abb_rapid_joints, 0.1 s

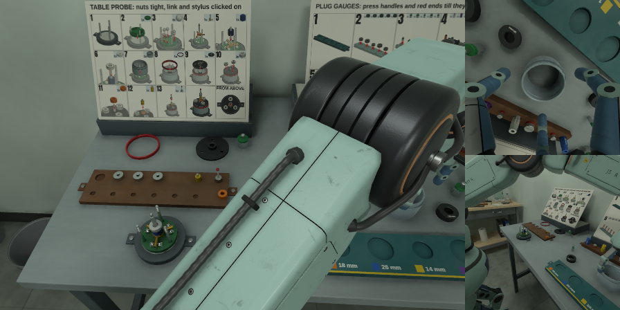R joints 45 52 54 6 69 -143, 453 -470 956, 0 0 -100, -10 100 0, 114, tips 0 -65 147, 57 33 146, -56 32 146. Torso joints 280. Base. Camera 27 -127 1467, 69 6 -72, 6 -100 -2
MoveAbsJ [45.4,51.6,54.4,5.7,68.9,-142.7], vmax, fine, tool0;
g_MoveTo 114.1;
Set_thumb [0.0,-65.1,146.6];
Set_index [56.5,32.6,146.5];
Set_middle [-56.2,32.3,146.5];
Set_torso [280.0];
Set_base [0.0,0.0,0.0];

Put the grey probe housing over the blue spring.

MoveAbsJ [45.4,51.4,54.9,5.6,68.4,-142.7], vmax, fine, tool0;
g_MoveTo 114.5;
Set_thumb [0.0,-65.3,146.6];
Set_index [56.4,32.3,146.6];
Set_middle [-56.6,32.4,146.4];
